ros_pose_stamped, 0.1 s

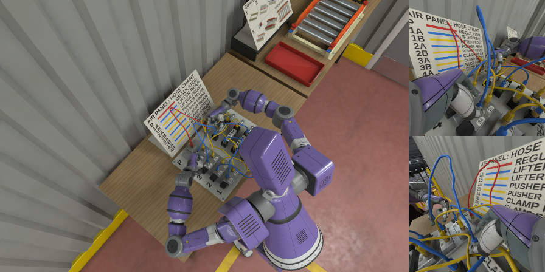R 556 -60 922, -60 45 -66, 61 79 0, 16, tips 15 25 124, 15 69 125, 6 44 76, -10 40 67. L 445 90 925, -18 -69 -70, -97 26 0, 17, tips 15 -24 125, 15 -69 125, 6 -44 74, -10 -40 65. Base. Camera -8 394 2370, 36 -24 -90, -60 -80 -2
right_pose: {position: {x: 0.5557, y: -0.0598, z: 0.9225}, orientation: {x: -0.293, y: -0.864, z: -0.130, w: 0.389}}
right_gripper: {position: 0.0165}
right_thumb: {thumb_x: 0.0151, thumb_y: 0.0248, thumb_z: 0.1243}
right_index: {index_x: 0.0153, index_y: 0.0690, index_z: 0.1249}
right_middle: {middle_x: 0.0061, middle_y: 0.0436, middle_z: 0.0758}
right_ring: {ring_x: -0.0100, ring_y: 0.0402, ring_z: 0.0672}
left_pose: {position: {x: 0.4454, y: 0.0896, z: 0.9246}, orientation: {x: 0.561, y: -0.731, z: 0.238, w: 0.308}}
left_gripper: {position: 0.0170}
left_thumb: {thumb_x: 0.0146, thumb_y: -0.0245, thumb_z: 0.1245}
left_index: {index_x: 0.0145, index_y: -0.0690, index_z: 0.1250}
left_middle: {middle_x: 0.0064, middle_y: -0.0439, middle_z: 0.0736}
left_ring: {ring_x: -0.0102, ring_y: -0.0403, ring_z: 0.0655}
base: {forward: 0.0000, left: 0.0000, turn_left: 0.000}

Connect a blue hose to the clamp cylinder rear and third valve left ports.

right_pose: {position: {x: 0.5644, y: -0.0675, z: 0.9355}, orientation: {x: -0.293, y: -0.863, z: -0.130, w: 0.391}}
right_gripper: {position: 0.0209}
right_thumb: {thumb_x: 0.0145, thumb_y: 0.0215, thumb_z: 0.1240}
right_index: {index_x: 0.0151, index_y: 0.0711, index_z: 0.1249}
right_middle: {middle_x: 0.0061, middle_y: 0.0433, middle_z: 0.0763}
right_ring: {ring_x: -0.0098, ring_y: 0.0405, ring_z: 0.0689}
left_pose: {position: {x: 0.4477, y: 0.1024, z: 0.9376}, orientation: {x: 0.560, y: -0.731, z: 0.239, w: 0.308}}
left_gripper: {position: 0.0146}
left_thumb: {thumb_x: 0.0144, thumb_y: -0.0260, thumb_z: 0.1245}
left_index: {index_x: 0.0143, index_y: -0.0678, index_z: 0.1250}
left_middle: {middle_x: 0.0063, middle_y: -0.0440, middle_z: 0.0743}
left_ring: {ring_x: -0.0102, ring_y: -0.0402, ring_z: 0.0664}
base: {forward: -0.0001, left: 0.0001, turn_left: 0.000}
